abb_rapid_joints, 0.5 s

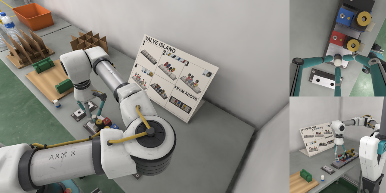R joints 95 44 -92 120 -89 89 87, 394 -95 77, 0 0 -100, -98 19 0, 29, tips 0 -21 199, 18 10 200, -18 10 199. Torso joints 329. Base. Camera 215 -532 696, 51 42 -75, 65 -76 2
MoveAbsJ [95.4,43.8,-92.3,119.6,-89.1,88.7,86.9], vmax, fine, tool0;
g_MoveTo 28.6;
Set_thumb [0.0,-20.7,199.1];
Set_index [18.4,10.0,199.9];
Set_middle [-17.6,10.4,199.3];
Set_torso [328.8];
Set_base [0.0,0.0,0.0];

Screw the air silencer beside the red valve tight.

MoveAbsJ [95.4,43.9,-92.3,119.7,-89.1,88.6,86.9], vmax, fine, tool0;
g_MoveTo 19.0;
Set_thumb [0.0,-16.7,199.1];
Set_index [13.4,7.0,198.9];
Set_middle [-13.6,8.4,199.3];
Set_base [0.1,0.0,0.0];
